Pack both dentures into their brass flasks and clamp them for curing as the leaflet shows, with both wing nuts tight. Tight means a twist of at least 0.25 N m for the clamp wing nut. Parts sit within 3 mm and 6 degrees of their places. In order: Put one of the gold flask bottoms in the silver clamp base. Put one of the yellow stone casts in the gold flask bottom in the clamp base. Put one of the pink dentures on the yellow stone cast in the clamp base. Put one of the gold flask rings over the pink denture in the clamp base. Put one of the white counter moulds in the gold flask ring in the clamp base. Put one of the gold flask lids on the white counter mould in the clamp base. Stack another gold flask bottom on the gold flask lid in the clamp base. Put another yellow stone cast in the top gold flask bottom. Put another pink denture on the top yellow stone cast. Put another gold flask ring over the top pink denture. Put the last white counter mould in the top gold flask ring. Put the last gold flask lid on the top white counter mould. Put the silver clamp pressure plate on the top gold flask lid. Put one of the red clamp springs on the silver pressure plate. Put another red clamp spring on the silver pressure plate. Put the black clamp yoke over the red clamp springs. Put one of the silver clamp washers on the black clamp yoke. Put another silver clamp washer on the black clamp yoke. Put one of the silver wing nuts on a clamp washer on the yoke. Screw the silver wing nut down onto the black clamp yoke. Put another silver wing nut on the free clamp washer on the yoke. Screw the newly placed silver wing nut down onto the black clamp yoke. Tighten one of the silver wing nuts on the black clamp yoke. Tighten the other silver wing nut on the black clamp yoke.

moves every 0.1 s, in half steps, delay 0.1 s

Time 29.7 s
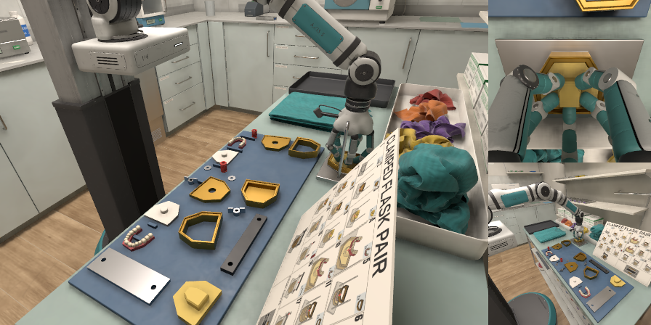C533 R571610426499600502599501514029t500477646i522494646m512516646r485520646l480494646e489493454

hold
Rt500508496i486502493m490490493r508489493l511507493
R498498498t500503499i495501498m496497498r503496498l504503498
Rt500499500i501500500m500501500r500501500l499500500
hold
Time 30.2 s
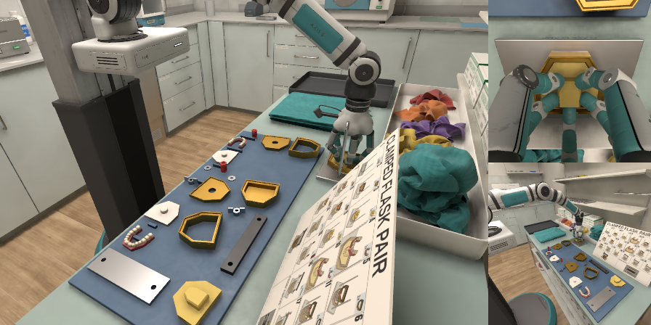C533 R571610426499600502599501514029t500476646i522494646m512516646r485520646l480494646e489493454

R498498500t500499500m500501500r500501500l499500500
R498496500i500499500m500501500r499501500l499500500
R498486500t500497500i502499500m501502500r498502500l497500500
R498474498t500496499i504498499m502504499r497503499l496499499
R498464498r498502500l496499500
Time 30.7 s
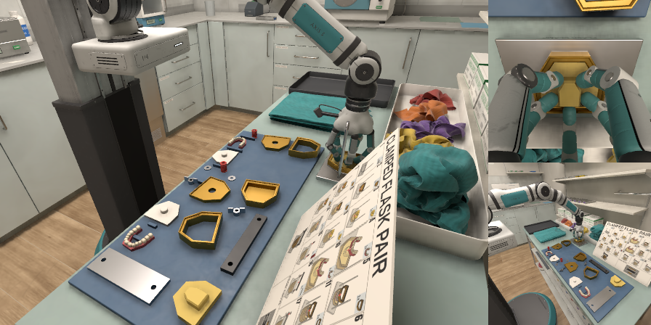C533 R571609426499600502599501514034t500474646i524493646m513518647r484522646l478493646e489493455

R498458498t500498500i503499500m504505500r499501500l495498500
R498432500t500499501i502499501
R498404500
R496382501l499499501
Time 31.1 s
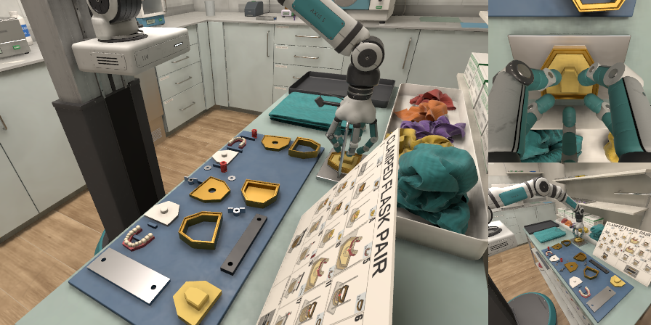C533 R571599426499600501599501514042t500470646i528492646m516523646r482524646l473491646e488485455

R493378497
R482390489500496502500r500501500
R462416481500492502500
R435452470502488500500
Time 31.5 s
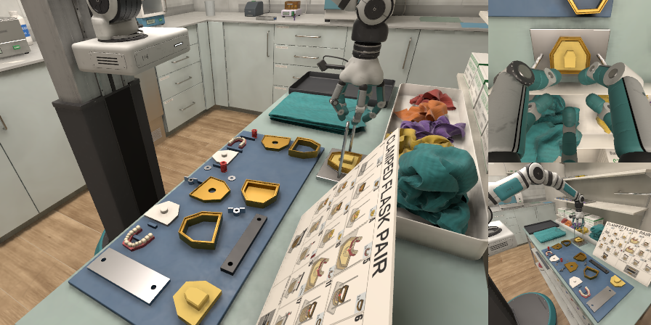C533 R569575426499600501599501515043t500470646i528491646m518524647r482524646l472490647e482470456

R411486458502486500500
R397512448500484500500
R392524445500480500500
R388530444500480500500
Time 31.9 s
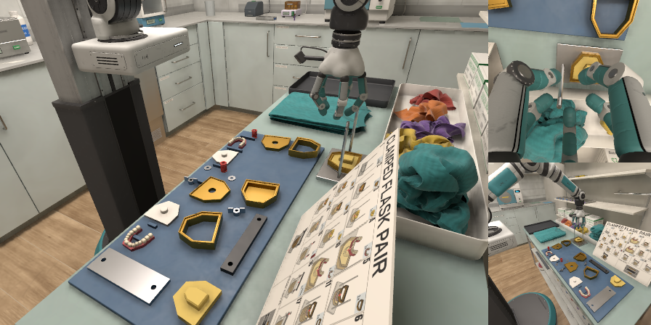C533 R552570417499600502597500525044t500470646i528491646m518524647r482525646l472490647e472456453

R388530446498482500500t500498500i502499500m501502500r499501500l498500500
R388530446498480500500t500494500i505498500m503505500r497504500l495499500
R388530446500480500500t500491500i508497500m505507500r495507500l491498500
R390530446500482500500t500491500i509497500m506508500r495507500l491497500
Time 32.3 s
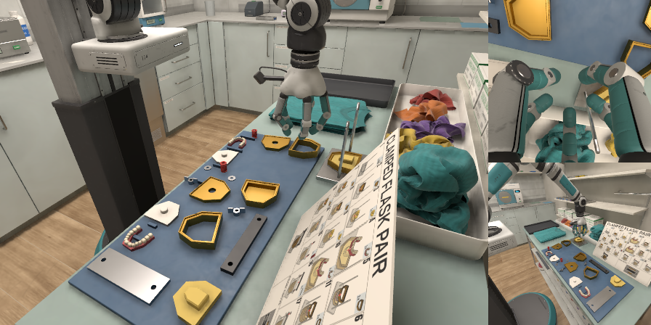C533 R528577406500600501592500539047t500468646i530491646m518525647r481526646l470490647e463449448

R390530447498482500500
R388530448498480500500
R388530446500480500500m501501500
R390530446500480500500
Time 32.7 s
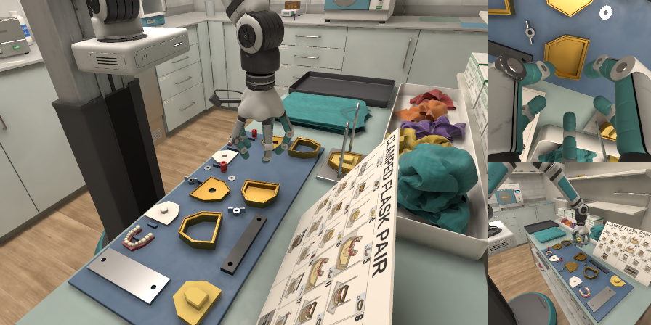C533 R505584394500600501585499552064t500460647i538488646m524533647r477532646l462488647e454446440

R390530447498482500500
R390530447498482500500
R390530447498480502500
R388530448498480502500
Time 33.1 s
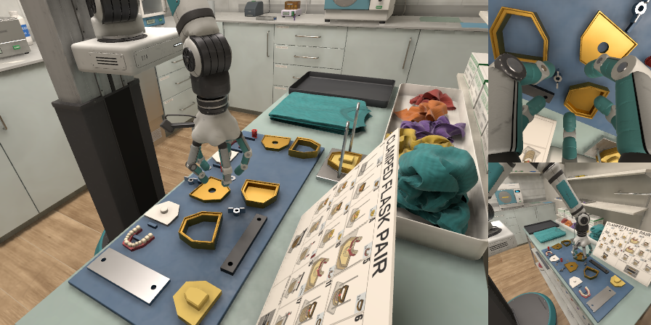C533 R481591382501600501577499564065t500459647i539488646m524533647r476532646l461488647e445447432

R388530448498480500500
R390530447498482500500
R395530449498482500500
R406526457498484500500
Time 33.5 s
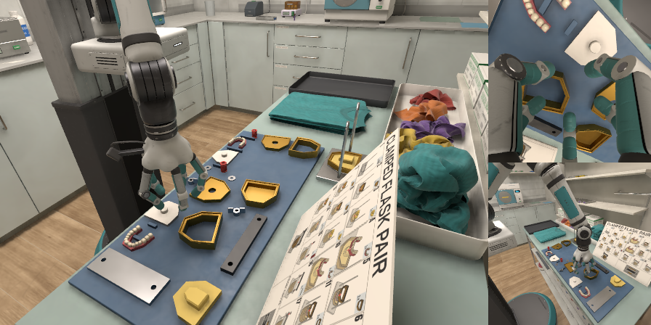C533 R457598371500600501567499575065t500459647i539488646m524533647r476532646l461488647e434450422

R422520464498486500500
R444512474498490500500
R465508486498494502500
R485502495
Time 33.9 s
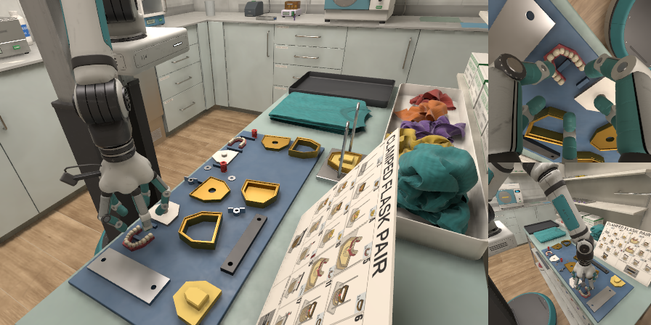C533 R441603362501600500558499581065t500459647i539488646m524533647r476532646l461487647e425454416

hold
R500498502500500500500
hold
hold
hold
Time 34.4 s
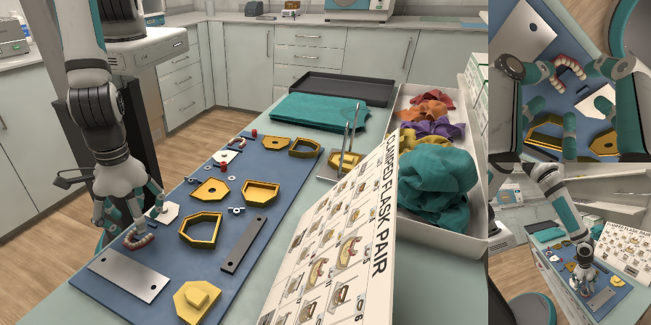C533 R439603361500600500557500582065t500459647i539488646m524533647r476532646l461487647e425455415

hold
R501496504
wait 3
R498512498t500498500i502499500m501501500r499502500l498499500
R497528494500502500500
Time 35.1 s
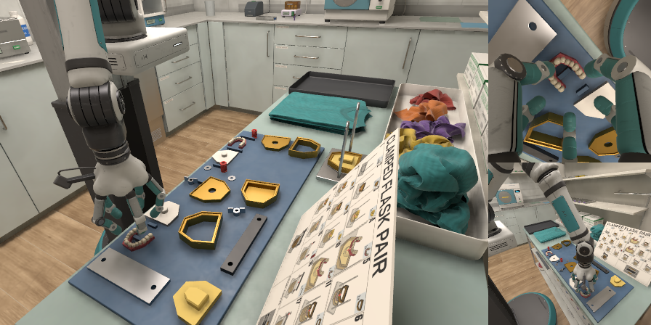C533 R439603362500600500557500582065t500459647i539488646m524533647r476532646l461487647e425455415

R497540494
R498544498
R500536502
R501522504t500502500i499500500m499499500r501499500l502501500
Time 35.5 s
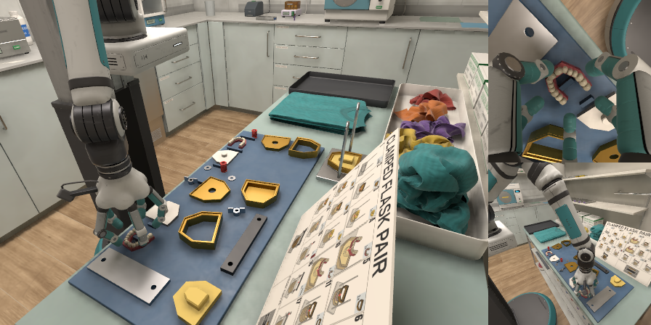C533 R438611360500600500558500581068t500458647i541487646m525534647r475534646l460487647e426461411

R498508502t500505500i496501500m497496500r502496500l506502500
R498502502
Rt500505500i496502500m497496500r502496500l506502500
Rt500505500i496502500m497496500r503497500l506502499
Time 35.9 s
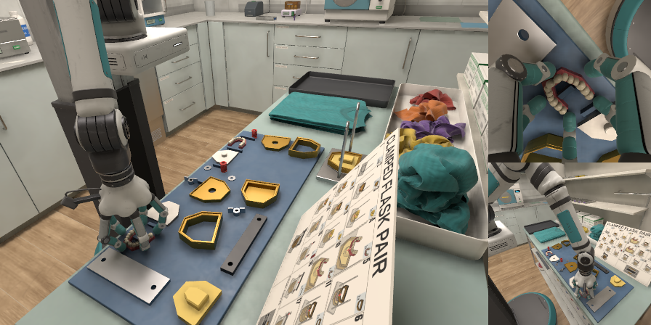C533 R438615360500600500558500581062t500461647i538487646m523531647r477532646l464488647e426463410

Rt500505500i496502500m497496500r503497500l506502499
Rt500499500i496501500m497496500r500501500l501500499
Ri496501500m500500499
Ri496501500m500500499
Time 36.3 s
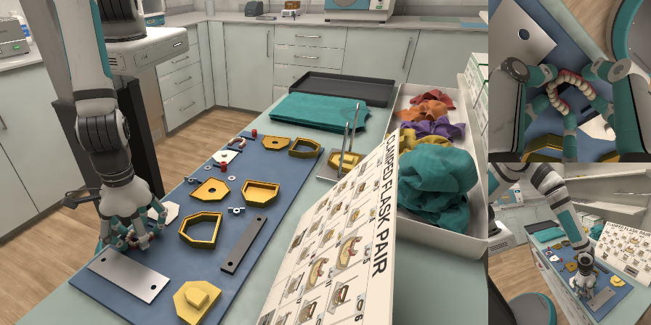C533 R439615360500600500558500581057t500463647i534489646m521529647r479530647l466489647e426463410

Ri496501500
Rt500503499i498501499m498497499r501497499l503501499
Rt500507498i494502497m495493498r504493498l508503498
Rt500510497i489503495m492489496r507490496l512504496
Ri488504495m492489495r507490496l513504495
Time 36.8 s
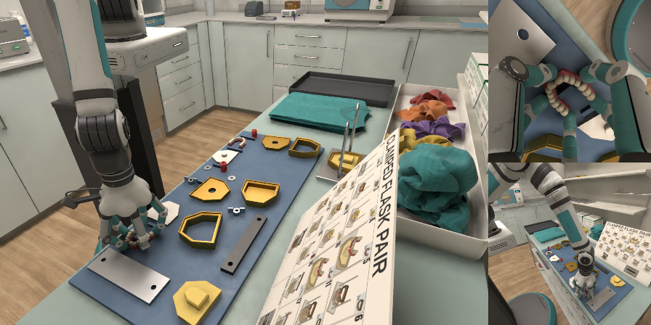C533 R439615361500600500558500581055t500464646i531490646m520528646r479530646l466489646e426463410

Rm493489496
Rr505491497
Ri489503496m497489497r502492498
hold
hold
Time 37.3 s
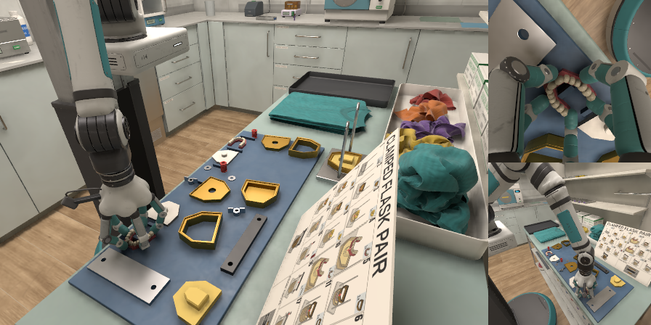C533 R439615360500600500558500581050t500464646i531490646m517526646r482528645l467489646e426463410

R498494502
R498488502m499490497r500492498
R498478502
R500472502
R500468502m500489496r499491498
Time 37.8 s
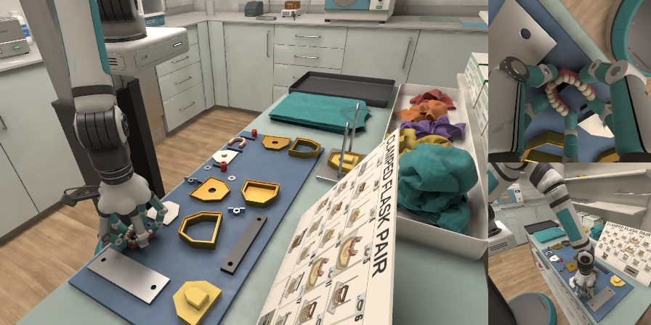C533 R438612360500600500558500581051t500464646i531490646m517527646r482528645l467488646e426462411

R498466502
R498470502
R498476502t500509497m501488497r498491498
hold
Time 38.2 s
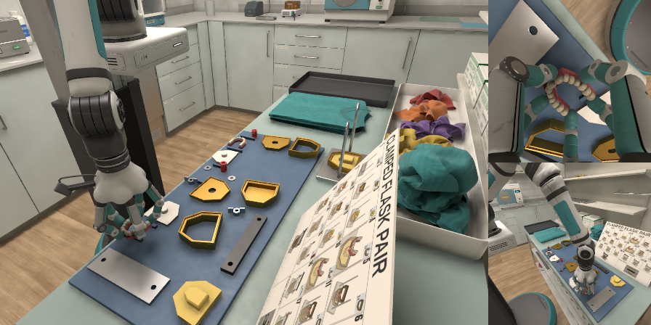C533 R438606360500600500558500581051t500464646i531489646m517527646r482528645l467488646e425457413

R500494502
Ri489504496m501488496r497490498
hold
R501498504
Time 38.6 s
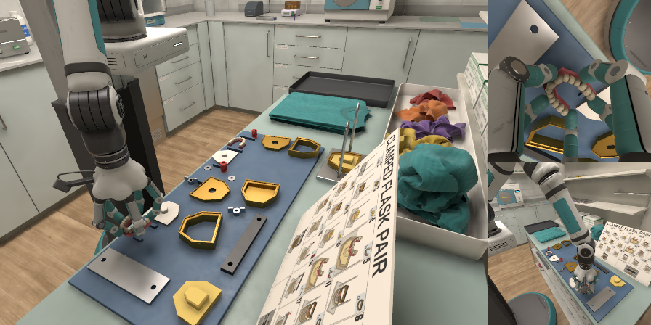C533 R439605361500600500558500581051t500464646i531489646m518526646r482528645l467488646e425456414

R512498512500504500500
R529498523500510500500
R557498542500520500500
R583498560500526500500
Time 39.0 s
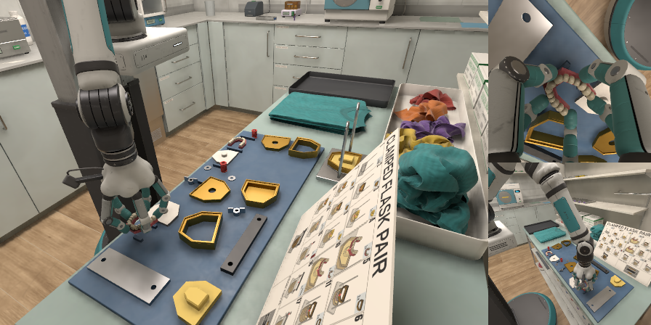C533 R443605364500600500562500578051t500464646i531489646m518526646r482528645l467488646e427456415

R597498573500530500500
R604498576500534498500
R604498578500536498500
R604498578500534498500
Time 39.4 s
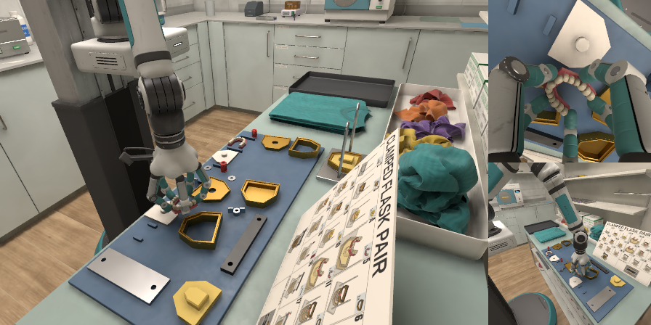C533 R465605379500600500579500561051t500464646i531489646m518526646r481528645l467488646e439453422

R604496578502534498500
R604496578502534500500
R604498576502536500500
R606498576502536498500
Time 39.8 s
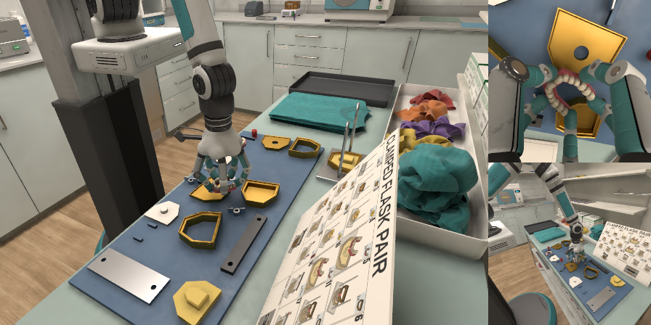C533 R487604395499600500592501539051t500464647i531489646m518526646r481528645l467488646e452453431

R604498576502534498500
R604498576502534498500
R604500576502534500500
R606498576502534500500
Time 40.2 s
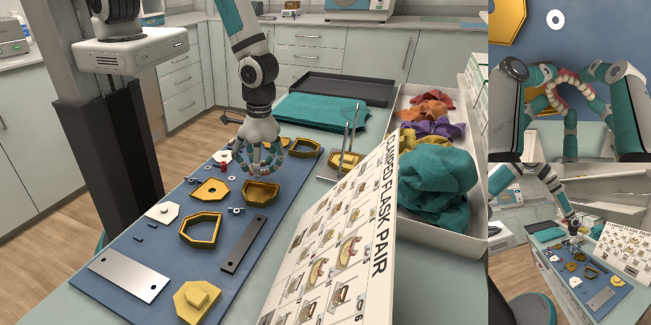C533 R510604412500600500599500514052t500464647i531489646m518526646r481528645l467488646e464455441

R604498576502536498500
R604498574502536498500
R607498569502534500500
R613498560500536500500
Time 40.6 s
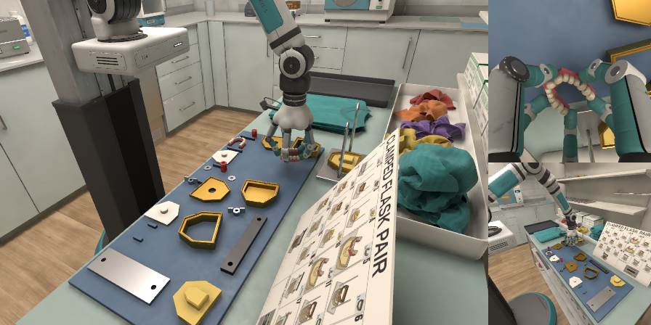C533 R533605428500600501599500488052t500464647i531489646m518526646r481528645l467488646e475460452

R618498531500538498500
R618498500502538498500
R605498476502532498500
R585498464502526498500
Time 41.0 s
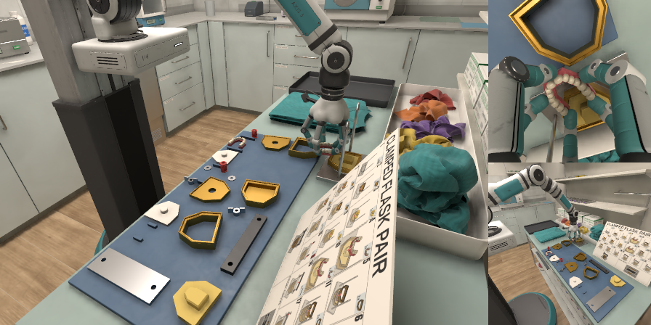C533 R559605433500600501592501461052t500464647i531489646m518526646r481528645l467488646e484473457

R555498467502518498500
R532496478500512498500
R514496489
hold
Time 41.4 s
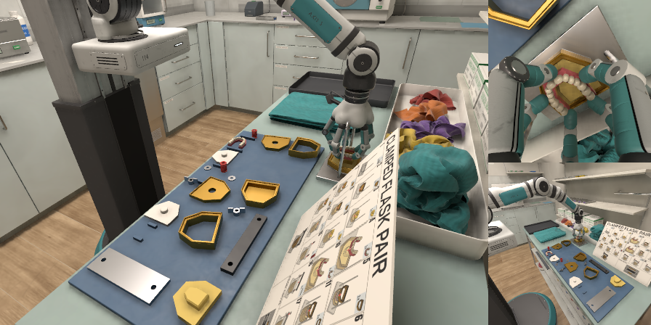C533 R570604427500600501587501450052t500464647i531489646m518526646r481528645l467488646e488487455

hold
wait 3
R497498496
hold
hold
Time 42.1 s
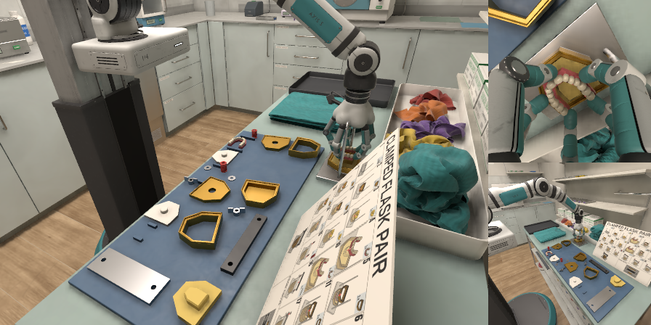C533 R570605427501600501587500450052t500464647i531489646m518526646r481528645l467488646e488487455

hold
R496510501
R496520499
R498520498
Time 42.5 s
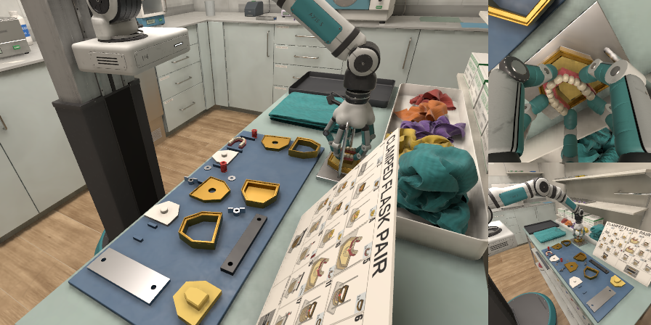C533 R570605427501600501587500450052t500464647i531489646m518526646r481528645l467488646e488488455

R498514498498500500500t500508497i492503497m499493498r500495499l510503497
R498508500t500503499i497501499m500497499r499498499l503501499
R498502500500500500500t500499500i501500500m501500500r499500500l499500500
Rm501500500r499500500
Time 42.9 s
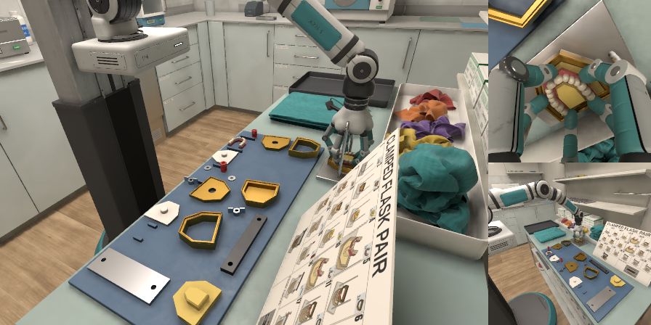C533 R570609427500600500587500450052t500463646i531489646m518527646r482528646l467488646e489491455

Rt500499500i501500500m501500500r499500500l499500500
R498496498t500499500i501500500m501501500r499501500
R498492498t500497500i503499500m503502500r497503500l497499500
R498480498t500494500i507498500m507507500r495505500l494499500
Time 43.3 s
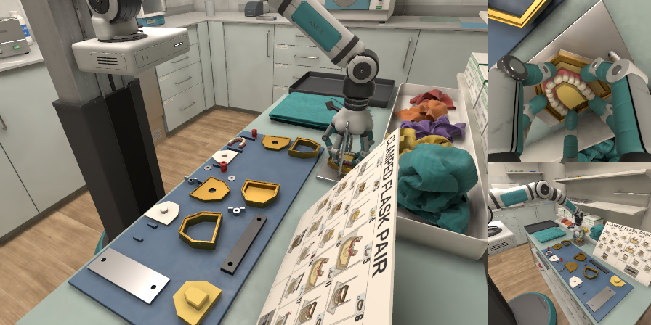C533 R570609427500600501587500450056t500461647i533489646m519528646r481530646l465487646e489491455

R496468501t500496500i507498500m506506500r495505501l495499500
R496464501i506499500
R498470500l499500500
R498482498
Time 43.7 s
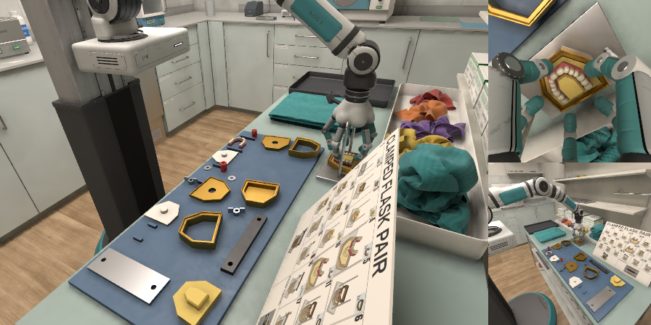C533 R570603427500600501587500450069t500457647i540487646m525534646r476535646l460486647e488487455

R498492498r499500500
hold
hold
R485500507
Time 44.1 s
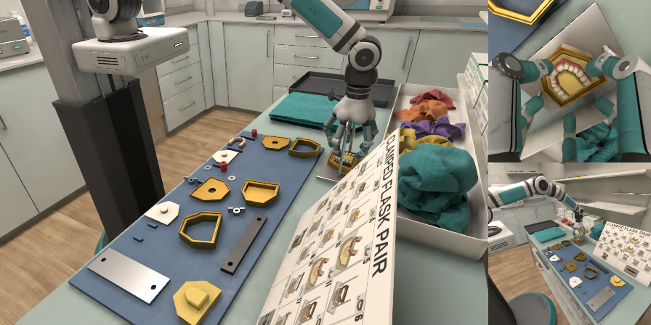C533 R570602427500600501587500450070t500457647i541487646m525535646r475535647l460486647e488485455

R468498516500502500500
R444496529500510500500
R426496540500524500500t500499500i502499500m501502500r499502500l498500500
R427496544500550500500t500495500i505498500m504505500r497504500l494499500
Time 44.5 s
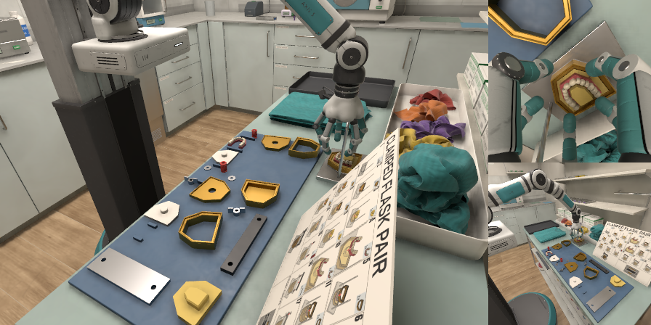C533 R562602431500600501584500446070t500457647i541487646m525535646r475535647l460486647e486478457

R443496541500576500500t500492500i508497500m505507500r495507500l491498500
R460498536500590502500t500489500i511497500m507509500r493509500l489497500
R473498530502594502500t500489500i512496500m507509500r493510500l489496500
R476498525502596502500t500490500i510497500m506508500r494508500l490497500
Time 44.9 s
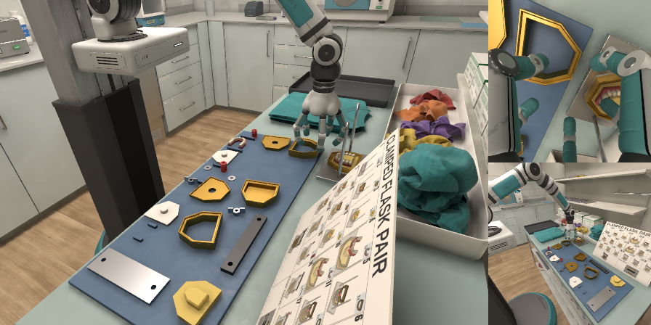C533 R551602440500600500542500409088t500447647i549484646m530542646r470542647l450484647e482467461

R478496523500596500500
R478496524500596500500r498503500
R480496524500592500500
R481498520500580500500
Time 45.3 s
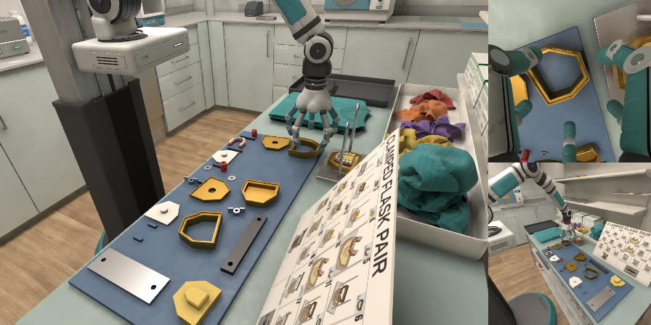C533 R547601445500600500472500404104t500440647i557482646m535548646r465548647l443482647e481463463

R485498515500566500500
R490496510500546500500
R493496507500528500500
R494498503
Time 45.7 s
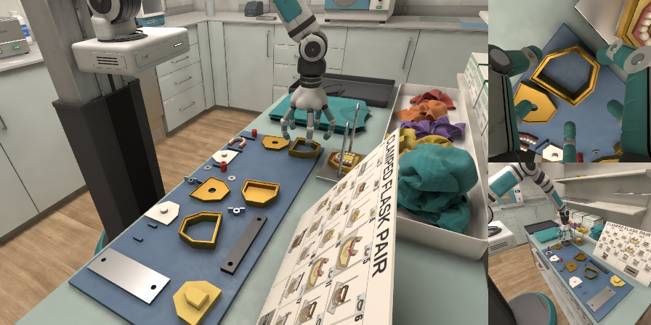C533 R544601448500600500434500425104t500439647i557481646m535548646r465549647l442482647e480461465

R496498501500504500500
hold
hold
R498514498
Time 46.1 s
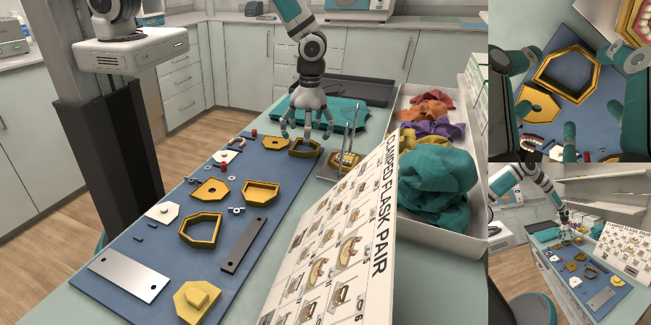C533 R544601449500600500431500427104t500439647i557481646m535548646r465549647l442482647e480461465

R498530498
R500540498
R500542500
R498534500
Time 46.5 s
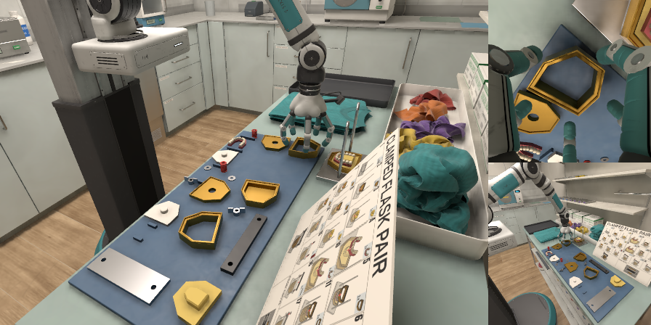C533 R544608449500600500431500427104t500439647i557481646m535548646r465549647l442482647e482465465

R498520498t500502500i498501500m499498500r501499500l502500500
R498508498t500505500i495502500m497496500r503496500l505501500
R496504499
Rt500505500i495501500m497496500r503496500l505501500
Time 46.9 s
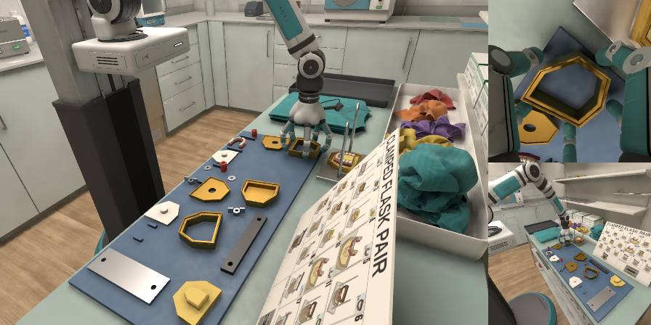C533 R544612449500600500431500427099t500442647i555482646m534546646r466547647l445482647e484469464

Rt500505500i495501500m497496500r503496500l505502500
Rt500505500i495501500m497496500r503496500l505502500
Rt500505500i500500501m497496500r503496500l501500500
Rt500504499i495502500m497496500r503496499l505501499
Rt500512497i482506496m490486497r511486496l517505496
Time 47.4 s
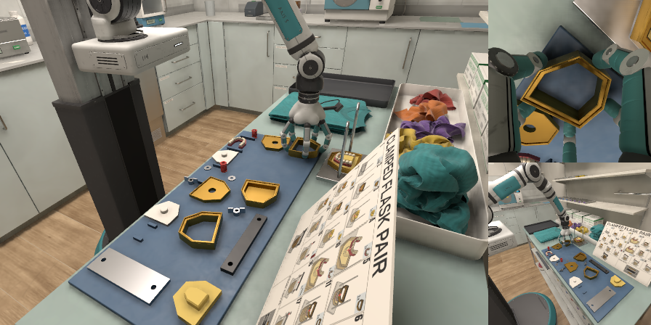C533 R544613449500600500431500427090t500447647i551483647m531542646r468543647l448484647e484469464

Rt500521494i471510491m483477492r518476492l529509492
Rt500524493i468510489m481474490r520474490l532509490
Rt500523494i469510490r520476491l530506491
Ri469510490m481475490r521479491
Rl530503491
Rr522481491
hold
Rm480475490r523481491l530502491
hold
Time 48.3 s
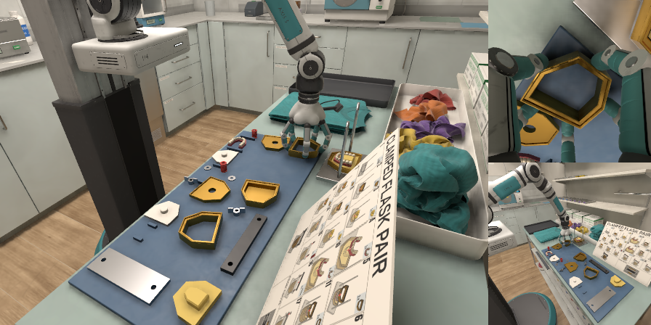C533 R544613449500600500431500427085t500449646i549484646m530541646r469539646l451487646e484469464

Rr524482491l531500491
R498492498
R498486498
R500476500r525483491l531499491
R498470500
R498462500
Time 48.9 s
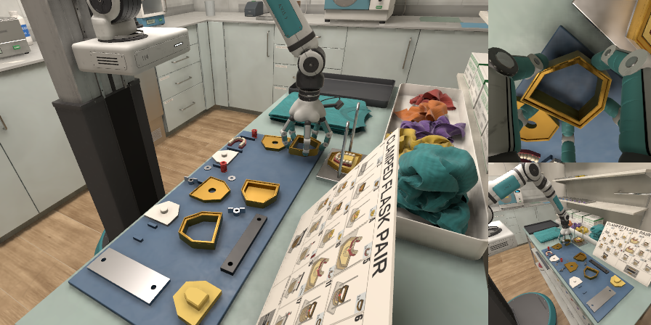C533 R544610449500600500431500427085t500449646i549484646m531541646r469539646l452487646e483467464

R498460498i468510490m479476490r526484491l531498491
R498466498
R498476498l531497491
R498486498
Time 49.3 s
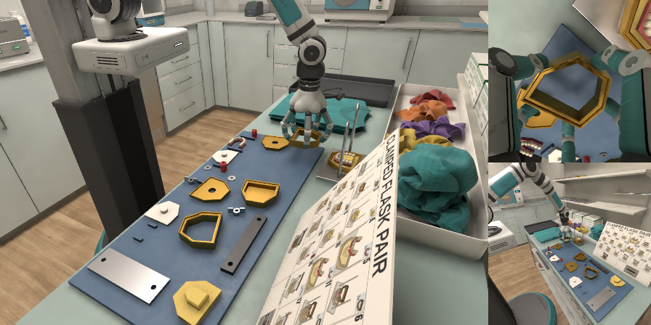C533 R544603449500600500431500427085t500449646i549484646m531541646r469539646l452487646e481462465

Rm478476490r527485491l531496491
hold
hold
R500494498502486500500i469510490r527486492l531495492
R499494496502468500500
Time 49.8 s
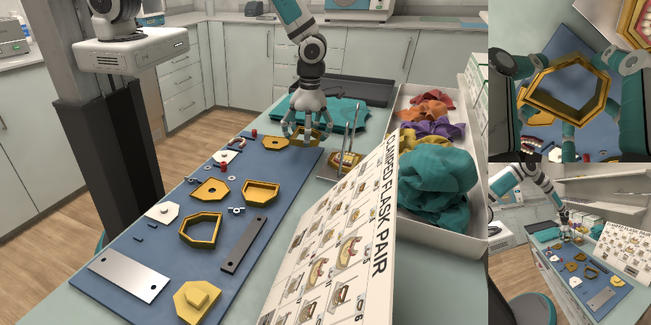C533 R544602449500600500432500426085t500449646i549484646m531541646r469539646l452487646e480462465

R500492492500442500500m477476490r528486492l531494492
R502492489500418500500
R504492487500406500500i468510490r528487491l532493491
R502492487500400500500
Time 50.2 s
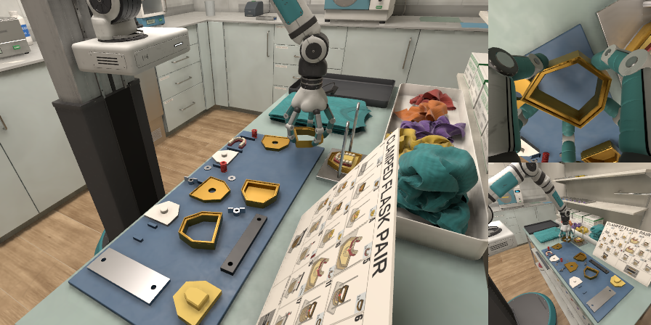C533 R545602447500600500475500403085t500449646i549484646m531541646r469539646l452486646e480462464

R501490486500398500500
R503490485500400500500i469510490r529488491l532492491
R503490485502400500500
R504492487502400500500
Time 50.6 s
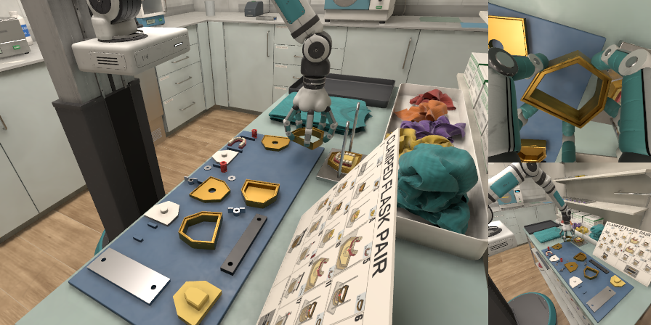C533 R546601444499600500548500412085t500449646i549484646m531541646r469539646l452486646e480462463

R502492487500400500500
R502492487500398500500m476476489r530489491l532491491
R504490487500398500500
R504490487502398500500
